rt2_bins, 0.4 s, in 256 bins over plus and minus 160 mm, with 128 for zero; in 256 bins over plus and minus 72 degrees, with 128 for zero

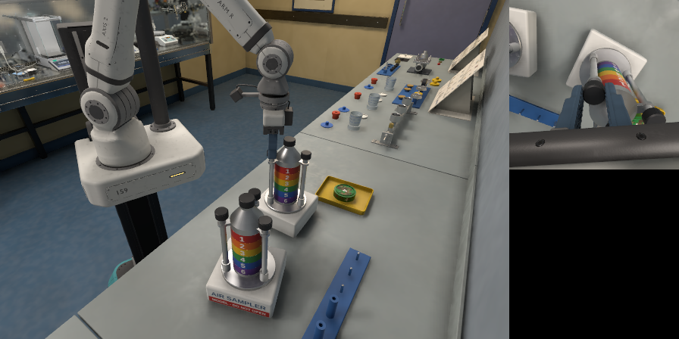R 365 316 239, 0 0 -100, -84 54 0, 25. Base. Camera 895 -47 613, -72 42 -56, 51 86 0

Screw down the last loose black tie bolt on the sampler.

0 128 128 130 128 128 142 163 128 128 128
